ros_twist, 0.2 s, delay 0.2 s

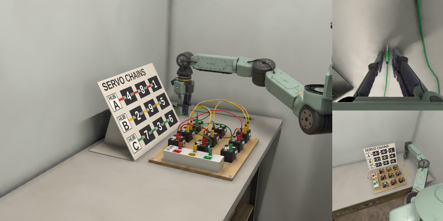R 840 -266 20, 0 0 -100, -45 -89 0, 22. Base. Camera 175 1448 604, 38 -87 -30, -91 -41 3

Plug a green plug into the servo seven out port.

twist: {linear: {x: 0.005, y: 0.000, z: -0.001}, angular: {x: 0.00, y: 0.00, z: 0.00}}
gripper: {position: 0.008}
cmd_vel: {linear: {x: 0.000, y: 0.000}, angular: {z: 0.00}}
